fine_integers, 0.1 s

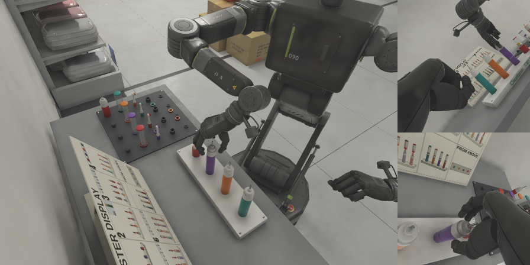R 473 -103 136, 0 0 -100, 60 -80 0, 42, tips 15 18 125, 24 75 125, 6 76 126, -10 41 62, -21 40 57. L 388 250 117, 55 -57 -61, -25 58 -77, 0, tips 35 -65 102, 21 -42 64, 6 -40 64, -10 -38 59, -22 -37 55. Base. Camera 916 159 741, -57 -40 -72, -59 80 2
47333,-10322,13580,29783,9929,35,4181,1451,1845,12455,2385,7494,12546,650,7558,12578,-998,4079,6192,-2128,3958,5714,38769,24972,11719,-6604,24009,-10800,0,3476,-6511,10221,2074,-4217,6373,576,-3981,6420,-995,-3768,5879,-2214,-3741,5485,0,0,0

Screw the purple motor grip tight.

47388,-10326,13499,29643,10316,20,4201,1464,1838,12457,2382,7504,12543,646,7567,12574,-998,4079,6392,-2065,3908,5918,38769,24954,11728,-6597,24009,-10786,0,3475,-6486,10138,2076,-4214,6368,576,-3982,6408,-999,-3771,5872,-2174,-3715,5490,-12,-8,-5
